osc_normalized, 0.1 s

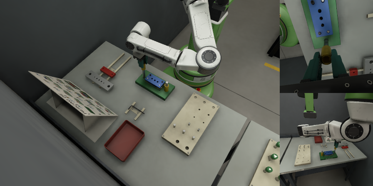R 602 -80 156, 0 0 -100, 100 0 0, 25. Base. Camera 1148 389 993, -39 -37 -85, -61 79 -6

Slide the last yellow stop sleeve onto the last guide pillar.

[0.001, 0.002, -0.009, 0.000, 0.000, 0.000, 0.75, 0.000, 0.000, 0.000]
